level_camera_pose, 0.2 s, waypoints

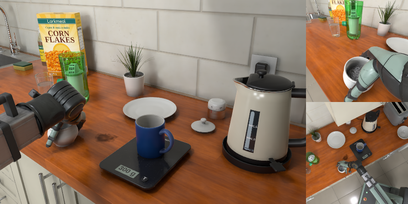R -292 420 720, -48 87 13, 27 0 96, 96, tips 15 -14 122, 22 108 123, 4 98 125, -12 98 122. Camera 450, -1 41 91, 100 2 0
R427605430452587513527500596096t500500500i500500500m500500500r500500500

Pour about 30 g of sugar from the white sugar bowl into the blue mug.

R427605430452587513527500596086t500502501i500498501m500489500r500489500
